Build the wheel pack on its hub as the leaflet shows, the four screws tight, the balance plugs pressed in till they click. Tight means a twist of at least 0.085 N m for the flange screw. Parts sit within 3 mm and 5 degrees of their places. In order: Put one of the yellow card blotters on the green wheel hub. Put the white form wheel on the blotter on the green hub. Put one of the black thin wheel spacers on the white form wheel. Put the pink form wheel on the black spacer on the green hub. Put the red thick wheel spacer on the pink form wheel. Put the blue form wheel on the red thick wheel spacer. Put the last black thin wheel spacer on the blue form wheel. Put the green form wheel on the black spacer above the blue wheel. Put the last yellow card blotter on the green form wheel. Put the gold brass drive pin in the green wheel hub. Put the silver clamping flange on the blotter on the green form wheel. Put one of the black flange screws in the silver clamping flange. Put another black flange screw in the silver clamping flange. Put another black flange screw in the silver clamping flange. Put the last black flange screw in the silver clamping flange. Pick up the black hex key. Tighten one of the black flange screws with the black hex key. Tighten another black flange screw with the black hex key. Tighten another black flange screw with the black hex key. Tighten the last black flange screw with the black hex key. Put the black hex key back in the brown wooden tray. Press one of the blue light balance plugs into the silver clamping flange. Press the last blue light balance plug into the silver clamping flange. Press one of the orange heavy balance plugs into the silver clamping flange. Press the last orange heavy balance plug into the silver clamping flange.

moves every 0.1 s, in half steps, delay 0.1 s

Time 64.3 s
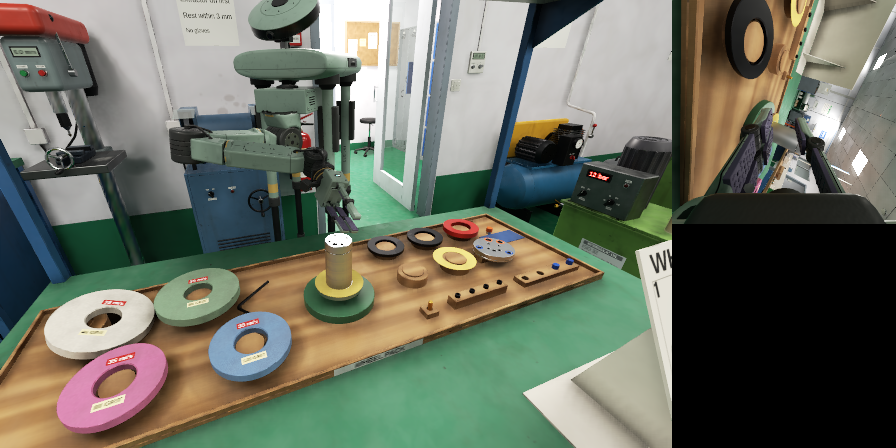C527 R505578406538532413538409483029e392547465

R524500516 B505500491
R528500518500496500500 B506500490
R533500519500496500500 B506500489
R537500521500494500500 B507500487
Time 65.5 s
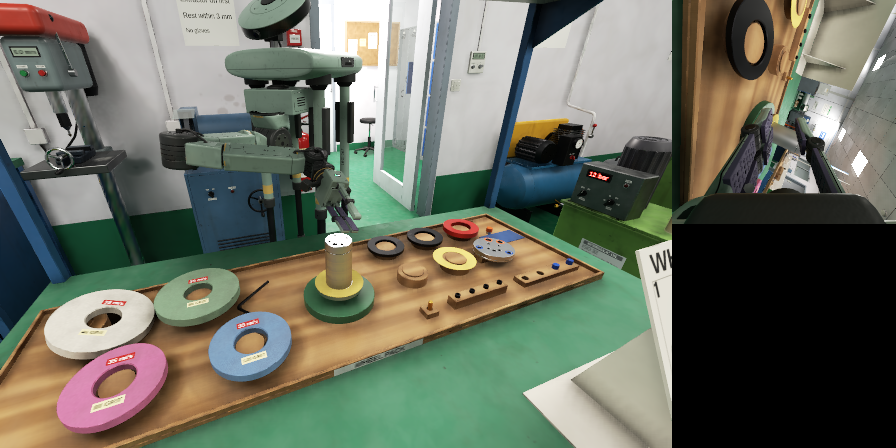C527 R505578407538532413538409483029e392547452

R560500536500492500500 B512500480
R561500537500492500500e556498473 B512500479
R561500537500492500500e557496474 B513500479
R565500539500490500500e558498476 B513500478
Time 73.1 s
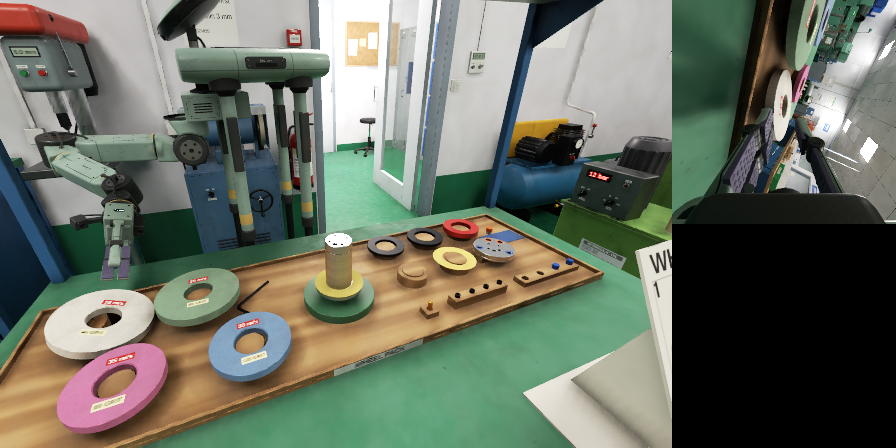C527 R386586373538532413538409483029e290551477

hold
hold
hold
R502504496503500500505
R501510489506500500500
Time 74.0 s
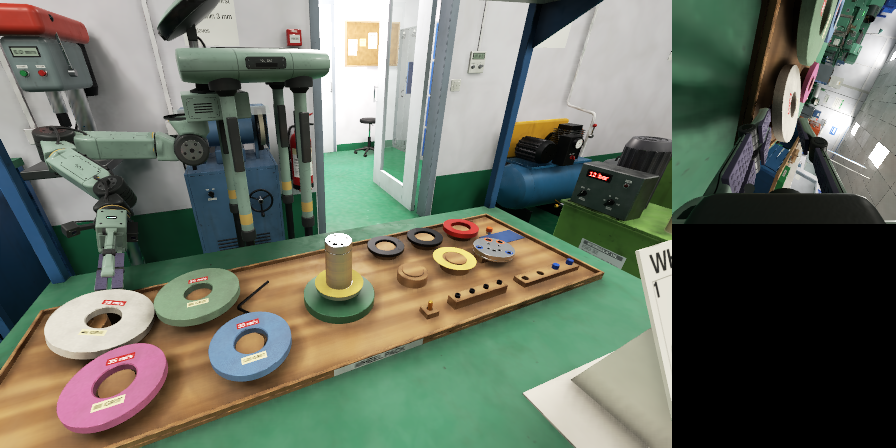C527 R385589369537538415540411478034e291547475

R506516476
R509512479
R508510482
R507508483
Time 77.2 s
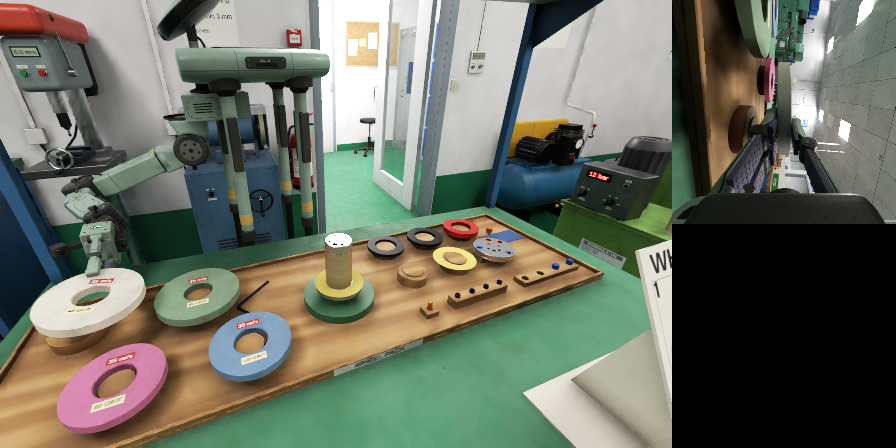C527 R386582362550503413506400500016e293587480

R498488501498500489500
hold
R500496500
hold
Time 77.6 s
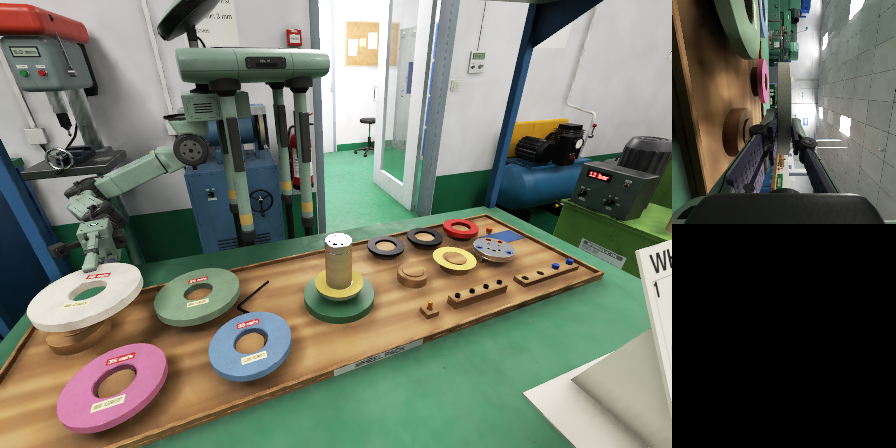C527 R385581362550500413500400500016e294590481

hold
R514492504
R532488507
R561482513
R581478517
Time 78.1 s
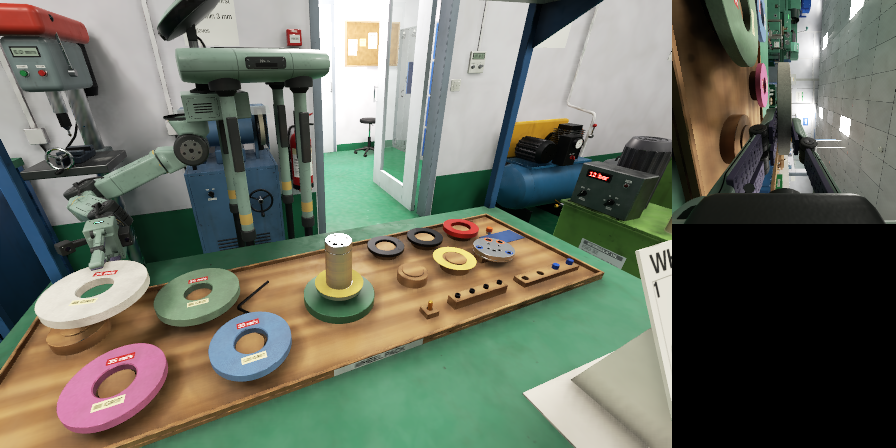C527 R390579363549500413500400500016e295590479

R601474522e540504439
R612472522e549502428
R620470526496496498500e562510425
R616472527e571510426
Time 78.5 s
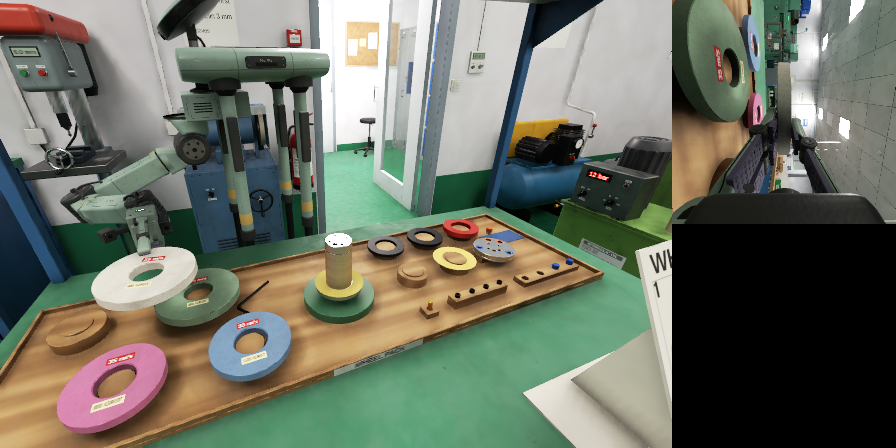C527 R412574367549501413500400499016e303590466

R619468527e578508425
R617472526e588504427
R615472523497496497500e589500434
R616474524e597496438
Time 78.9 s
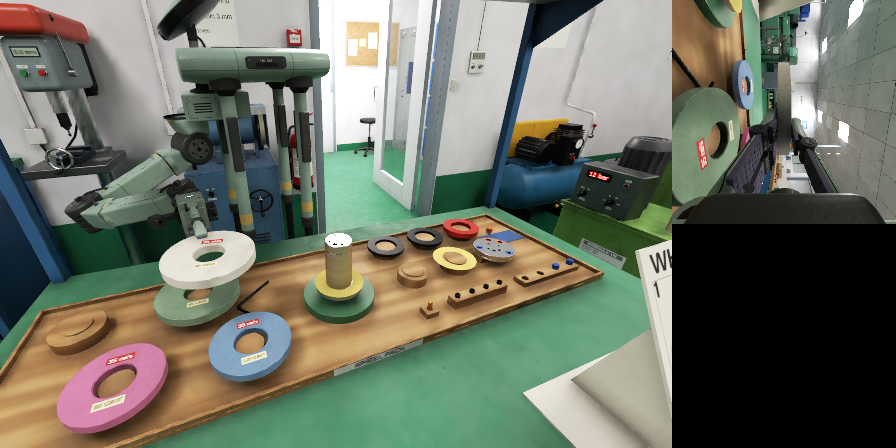C527 R437569372550500413500400500016e319591449

R617474526e605492441
R616474524e609490448
R614480525e609490458
R616486527e612492467
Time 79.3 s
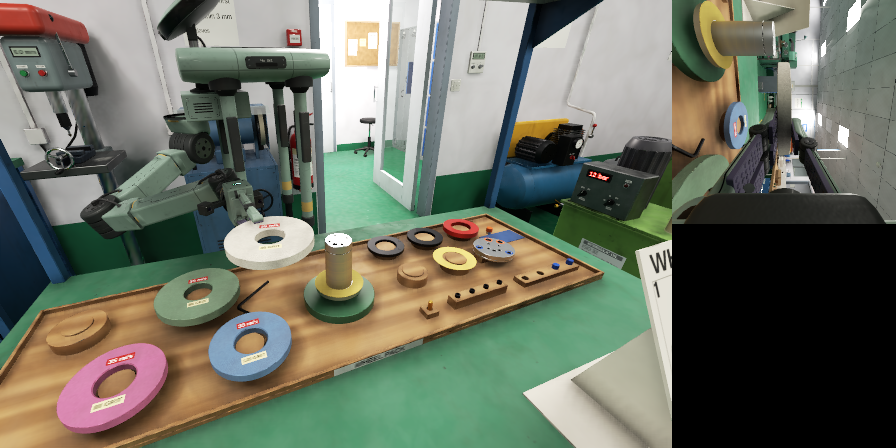C527 R462564377551500414500400499016e341588436

R612490525
R602492523497496500500
R574494515
R546496510
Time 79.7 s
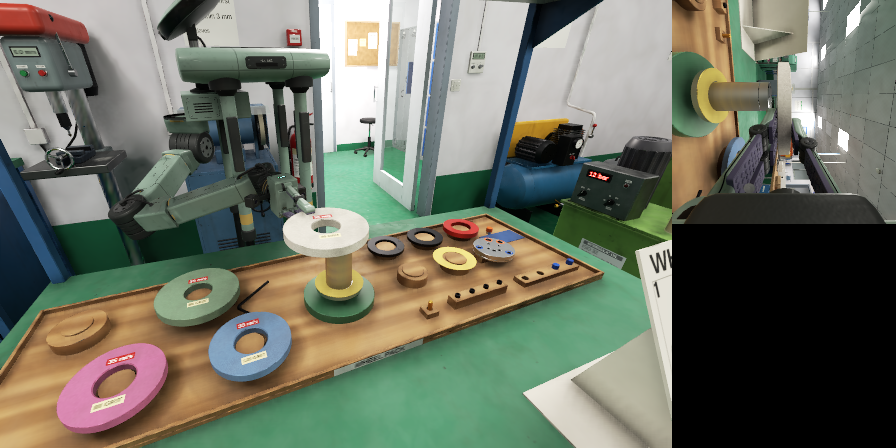C527 R485563382552501414500400499016e364586430

R520496504
hold
R499496498
hold
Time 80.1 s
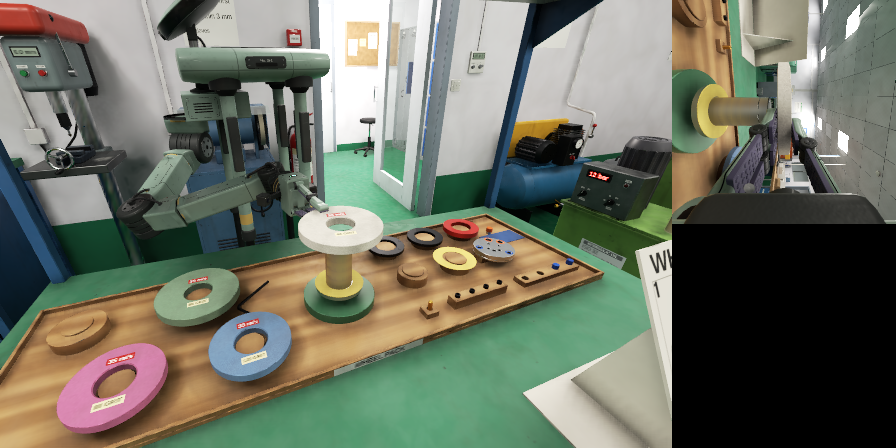C527 R489562382552500415500400500016e370585430

hold
hold
Re495478494
Re491446487
Re488424484
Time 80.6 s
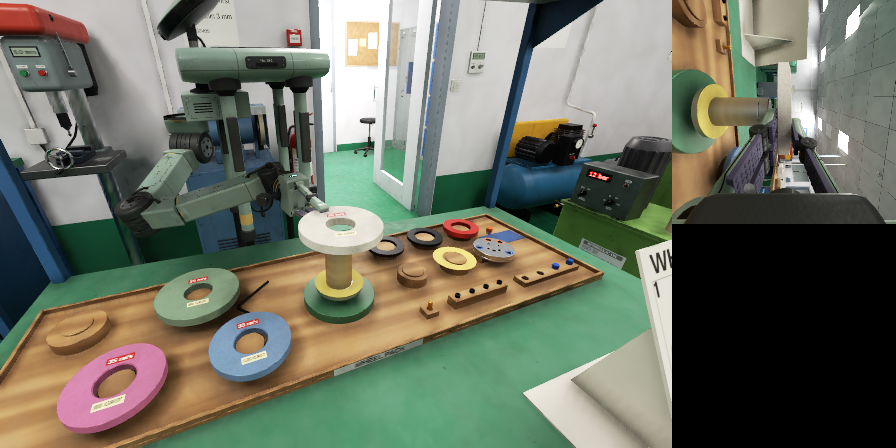C527 R489562382552500415500400500016e369583429

Re491420487
Re494414490
hold
Re502414499
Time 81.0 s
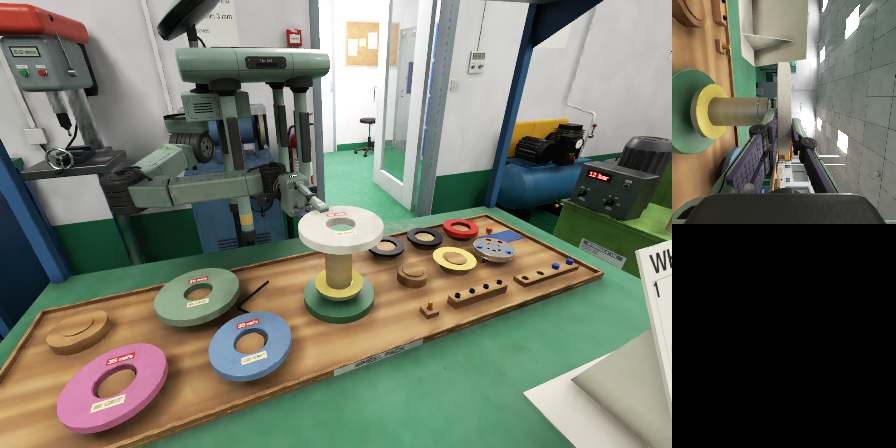C527 R489562382552500415500400500016e367566426

Re507394502
Re511400506
Re513422509
Re517420514
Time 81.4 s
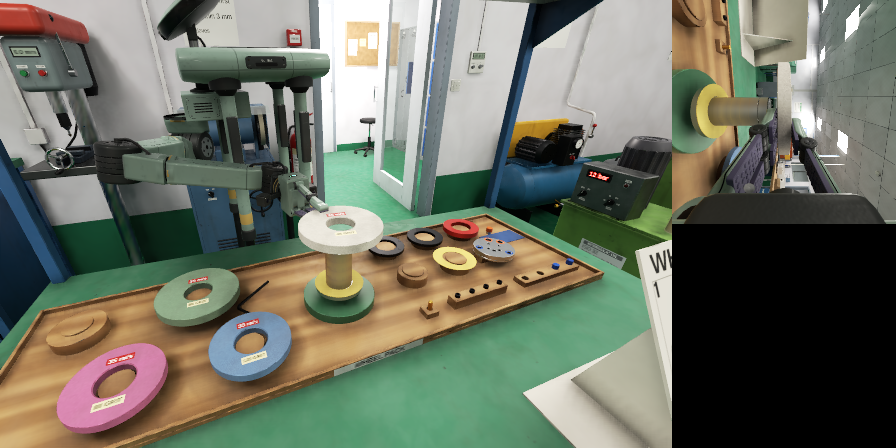C527 R489562382552500415500400500016e368548427

Re521418519
Re525422523
Re517448517
hold
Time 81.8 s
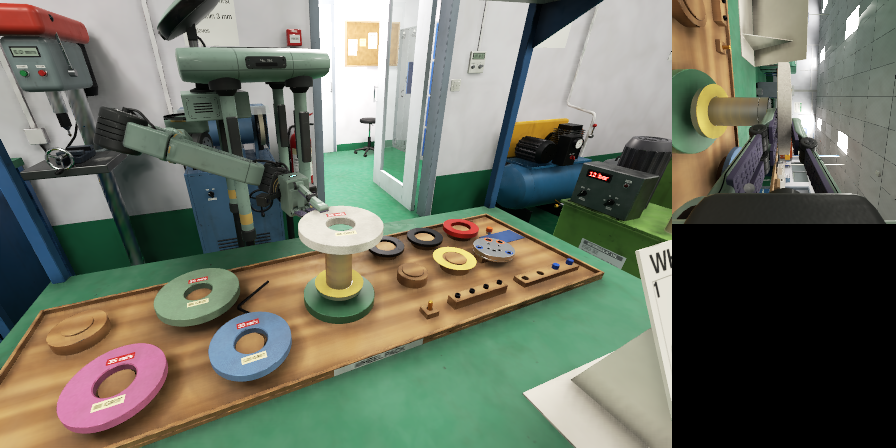C527 R489562382552500415500400500016e372531430

hold
hold
hold
R499496496504502502500
R496496493511500506500e489496502
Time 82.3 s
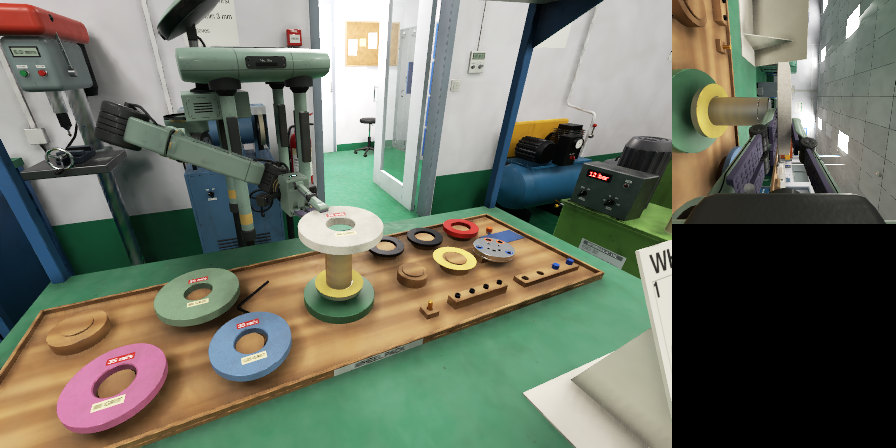C527 R489562382552500415500400500016e373528431

R496494493512500508500e482498500
R498494494511500506500e486502499
R500500497505500503500e490512495
R498506501e492524491
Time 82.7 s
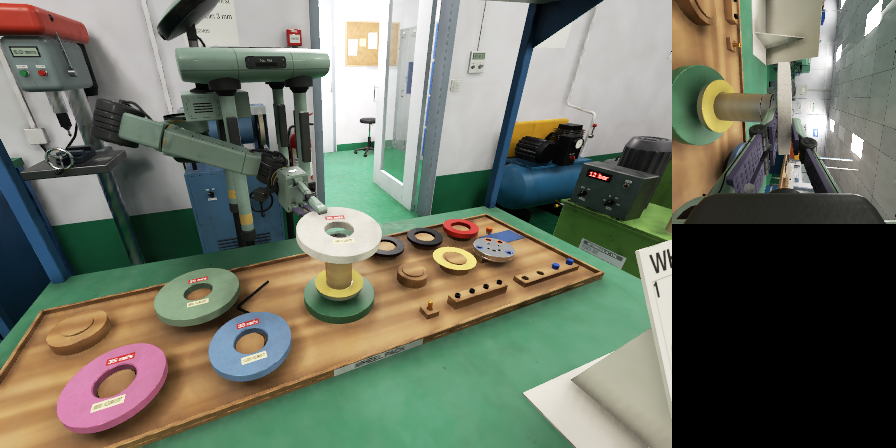C527 R488562381551513415506401489016e371527432

R498506501e494530490
R498504501e495528491
R498502504e495518494
R497498505e496506498
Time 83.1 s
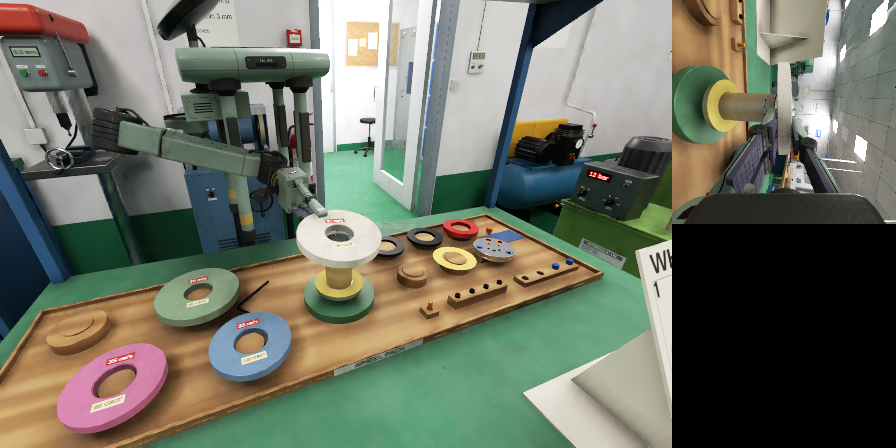C527 R488564381551514415507401488016e369532430

R497498505e497502500
R497500505497500497500e499506498
R495504507492500494500e499514496
R494510505485500492500e499524493
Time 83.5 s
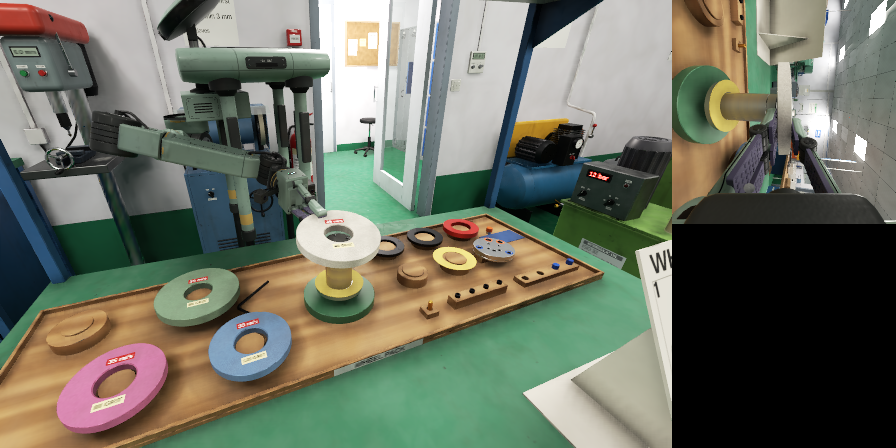C527 R488564381552513415506401488016e369533430

R494512505484500490500e503532492
R494514505485502492500e503530492
R497514505490502495500e506522495
R497514503e506512498
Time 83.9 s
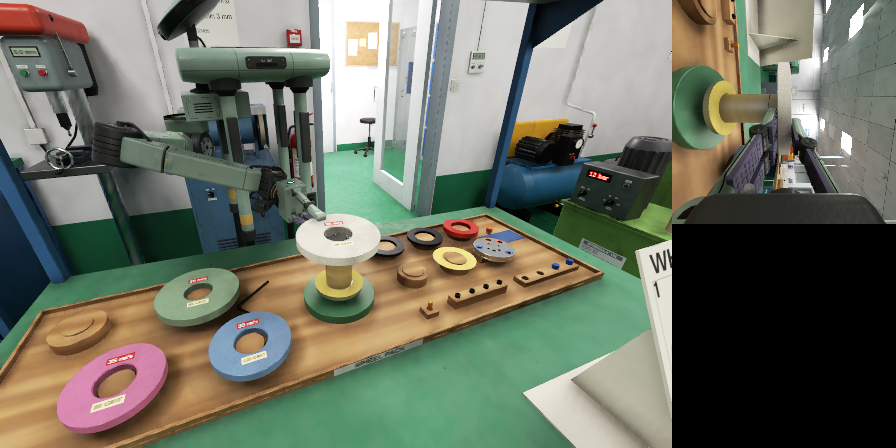C527 R487567382553501415500400499016e369539428

R498512501e502506499
hold
hold
hold
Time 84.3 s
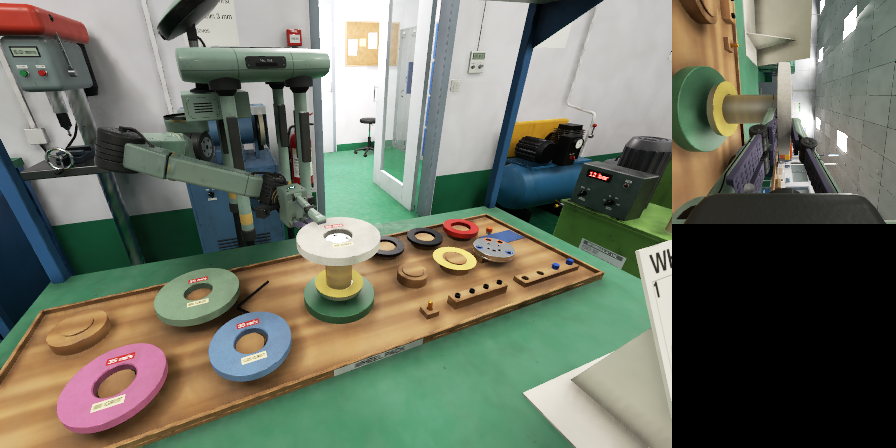C527 R487569382552500415499400500016e370541428

R498504501
R498514501
R498532501
R498546501
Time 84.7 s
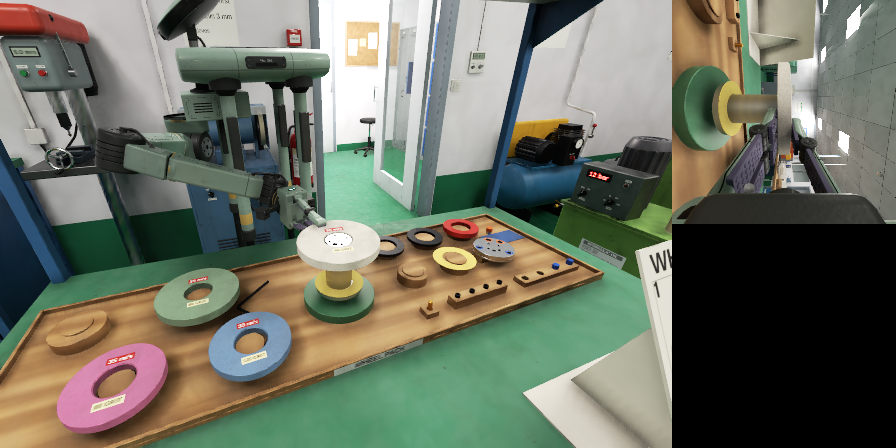C527 R488570382552500415500400500016e370542427

R498554501e512532495
R500552500
R500550500
R500546500
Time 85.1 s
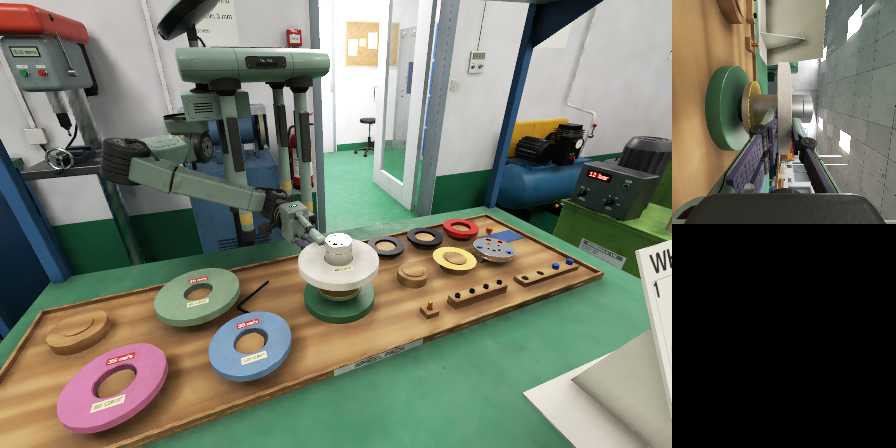C527 R488581382552500415500400500016e372548426

R500534500
R498518501
Re506498500
hold
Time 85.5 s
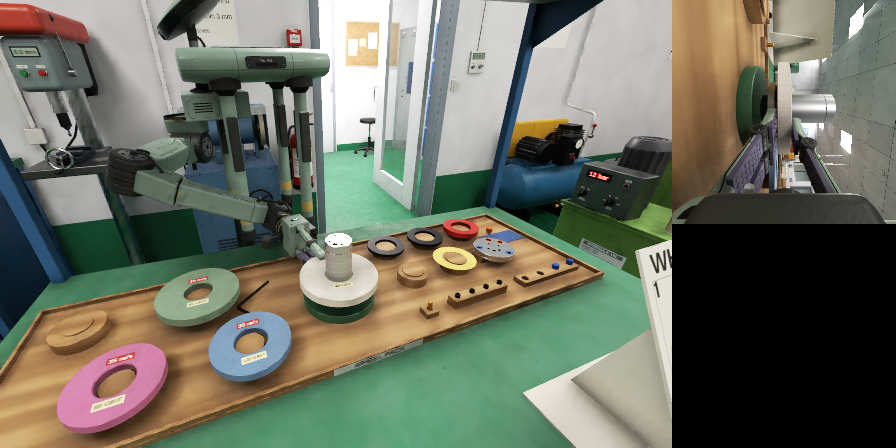C527 R488589382552500415500400500016e373554426

hold
hold
R500500500500500500514
R500500500500500500510
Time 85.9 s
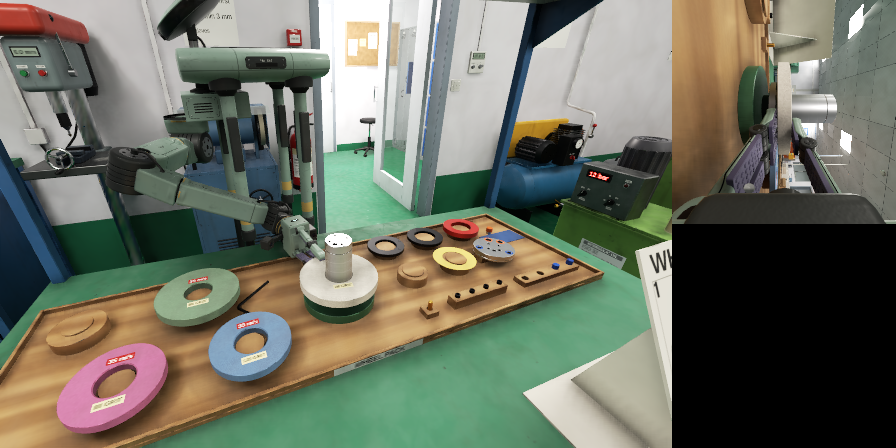C527 R488589382552500415500400500016e373553426

hold
hold
hold
hold
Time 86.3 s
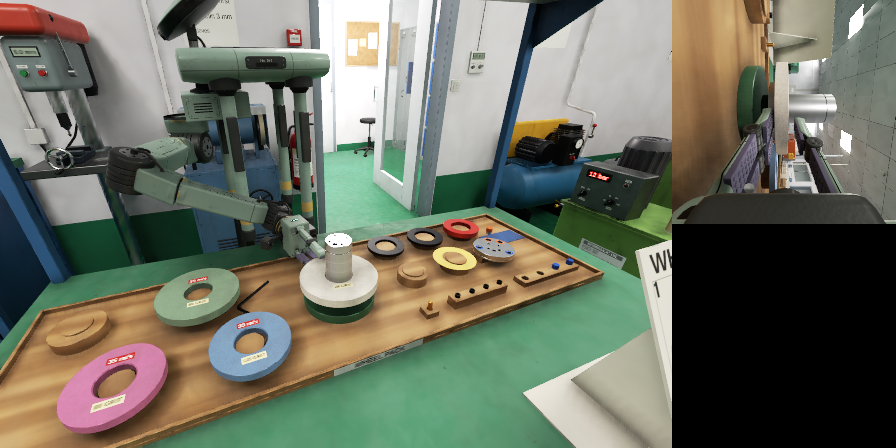C527 R487589382552500415500400500026e373553426

R498502504
R495502510
R489498515
R481492524
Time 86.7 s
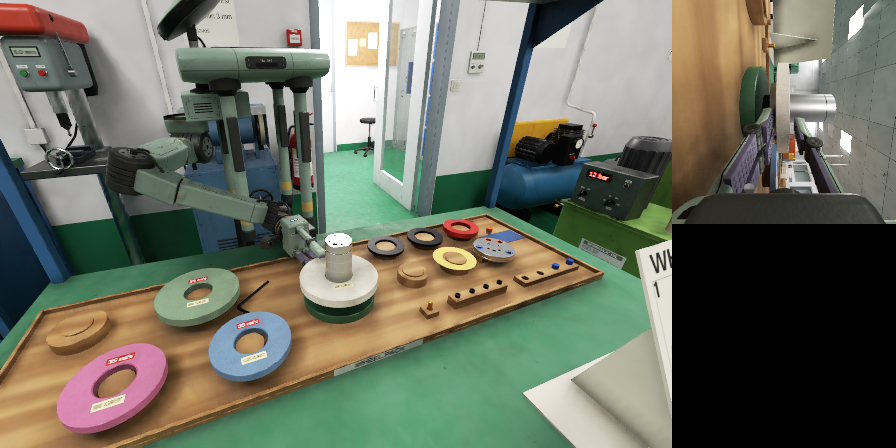C527 R487589383552500415500400500026e373553426

R478478527
R478462524503502500500
R468450512508504501540e468454506
R448452495518508503540
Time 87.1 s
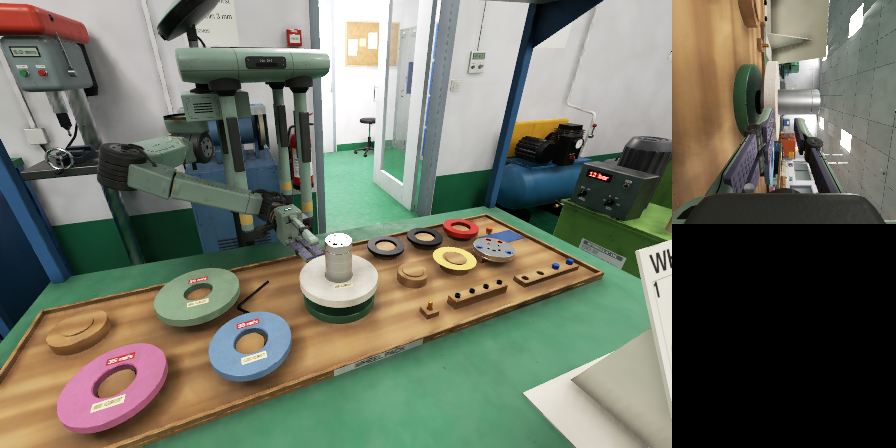C527 R482584388552501414500400498026e369550426

R422458483531512505540
R399472478542516506540e410440525
R384478482548520506540e402436534
R382484488549520508540e404456538
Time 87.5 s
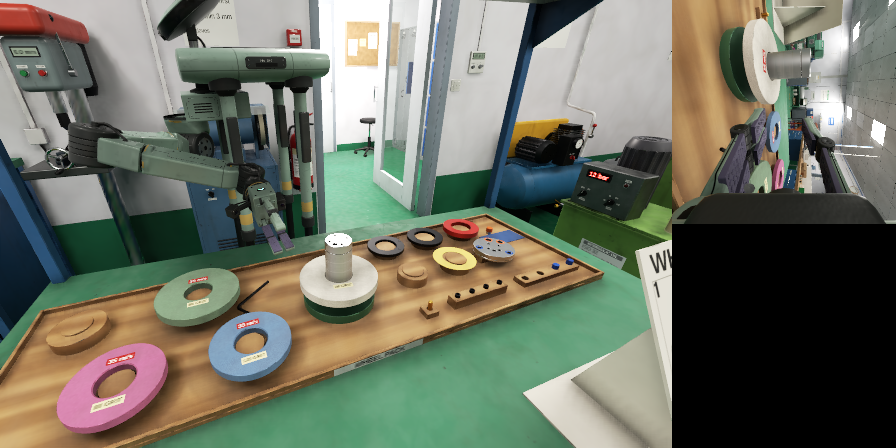C527 R464576385543524413502403474051e354538430

R381484497549520508540e404480538
R378482505551520507540e409478544
R377482516552520508533e417472551
R376482528552520508500e422500544
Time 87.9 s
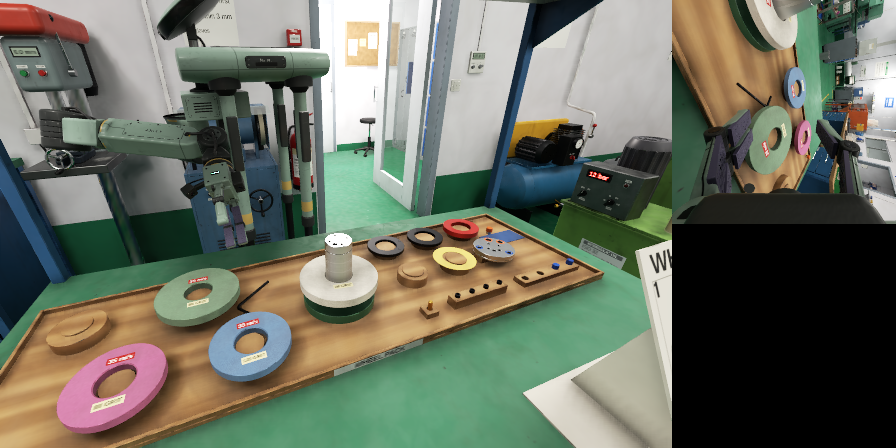C527 R442573385530553421501416445082e334531439

R377484535551520507500e430516539
R376486541552520508500e437506541
R379484549550522509500
R387484555548520509500
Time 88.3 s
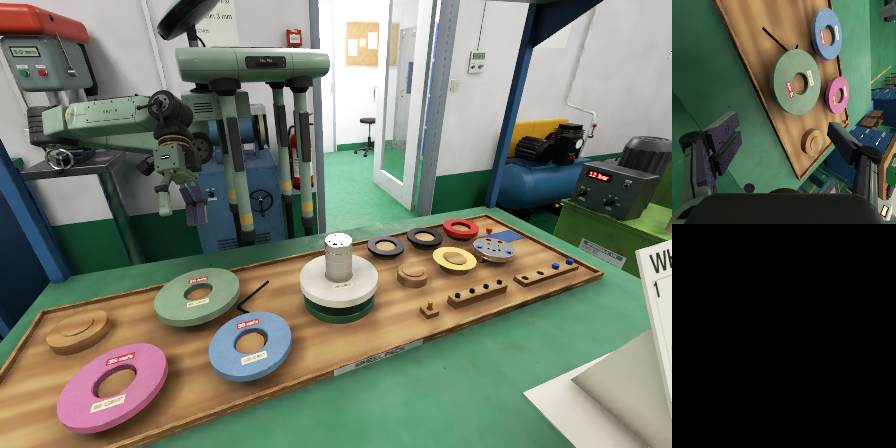C527 R412568394516582446494446416106e318531449

R391486560549520508500
R390486566550520509500e460494542
R397484568548520509500e467476550
R400480568546518508500e469470553
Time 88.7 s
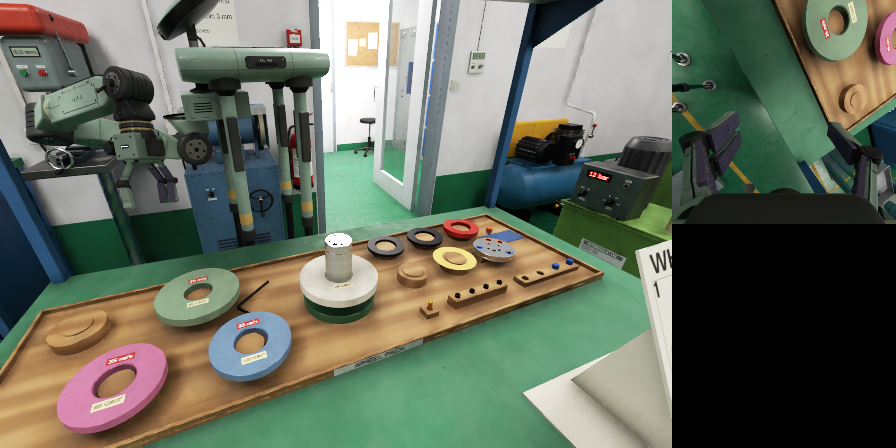C527 R390565408506597475483476404106e308531458

R419484556539516506500
R445490537528512505500
R470496520517506504500
hold
